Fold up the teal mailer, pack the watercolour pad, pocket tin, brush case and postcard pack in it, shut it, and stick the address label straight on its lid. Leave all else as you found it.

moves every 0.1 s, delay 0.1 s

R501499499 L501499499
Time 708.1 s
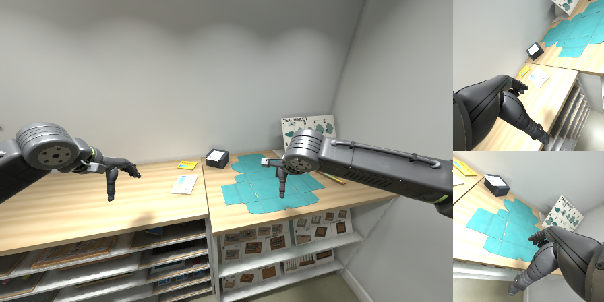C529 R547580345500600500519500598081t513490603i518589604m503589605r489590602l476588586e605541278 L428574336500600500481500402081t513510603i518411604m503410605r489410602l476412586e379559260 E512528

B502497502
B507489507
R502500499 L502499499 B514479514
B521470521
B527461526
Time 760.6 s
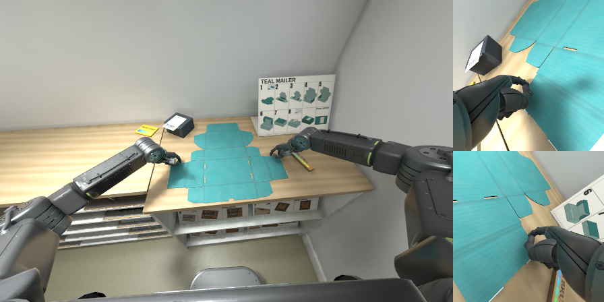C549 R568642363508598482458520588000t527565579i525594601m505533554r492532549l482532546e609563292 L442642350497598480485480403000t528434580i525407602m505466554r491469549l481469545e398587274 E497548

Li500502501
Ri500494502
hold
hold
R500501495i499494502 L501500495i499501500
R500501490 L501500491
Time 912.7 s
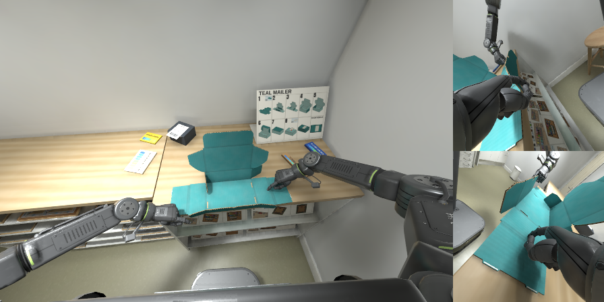C548 R565659338497600500400497498000t528565579i524592602m504533554r491532549l482531546e613576285 L454659298517598503403517484000t527434580i524408602m505466554r492469549l482468545e384587243 E497548

hold
L503500501
L506501502
L510503504
L513504505
Ri499489503 L510503507
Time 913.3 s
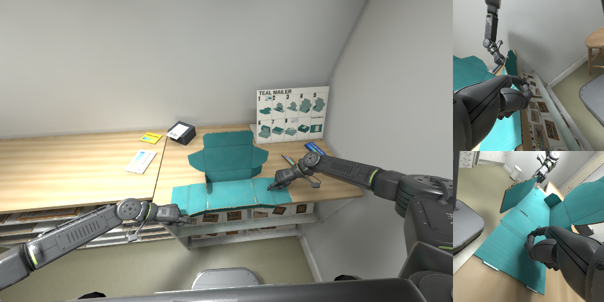C548 R565659338497600500400497498000t528565579i524592602m504533554r491532549l482531546e613576285 L456660299517598503403517484000t527434580i524408602m505466554r492469549l482468545e386589245 E497548

L504501510
L499499513
L495498515
L495498516e502500510
Ri498489503 L495497517
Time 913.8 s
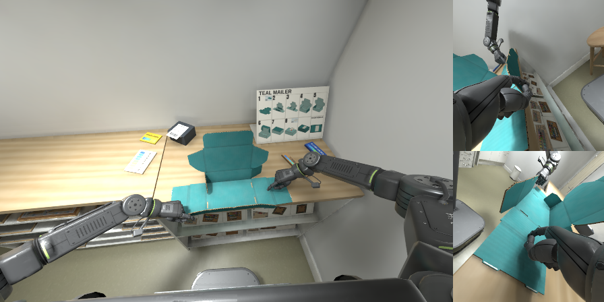C548 R565659338497600500400497498000t528565579i524592602m504533554r491532549l482531546e613576285 L457660303517598503403518484000t527434580i524408602m505466554r492469549l482468545e387591247 E497548

L497497517
L498498517
L500499517
L502499517
L504499518i499500500
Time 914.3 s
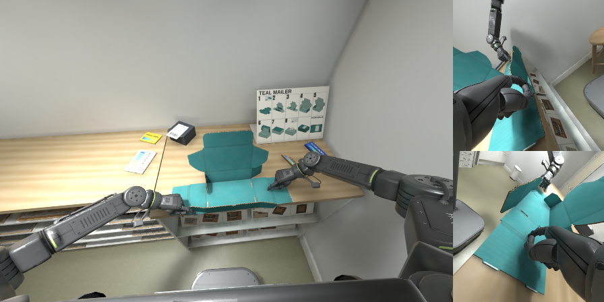C548 R565659338497600500400497498000t528565579i524592602m504533554r491532549l482531546e613576285 L456659310517598503403517484000t527434580i525408602m505466554r492469549l482468545e389592251 E497548

L506498517
L508498517
L510498516500500500500i498500501
L511499515
L512499514i498498500
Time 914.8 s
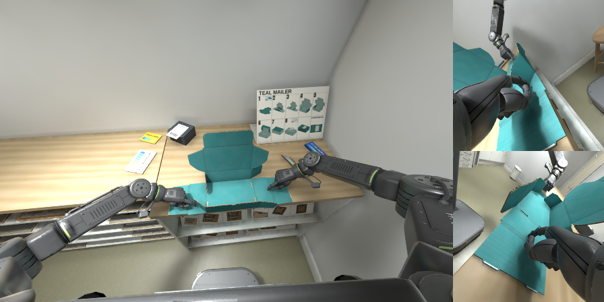C548 R565659338497600500400497498000t528565579i524592602m504533554r491532549l482531546e613576285 L459659317517598502403518485000t527434580i524409603m505466554r492469549l482468545e393594256 E497548

L514499512500501500500
L516498510500502500500
L516497509500503500500
L516496508500503500500
Ri498488503 L517496507500503500500i500498499
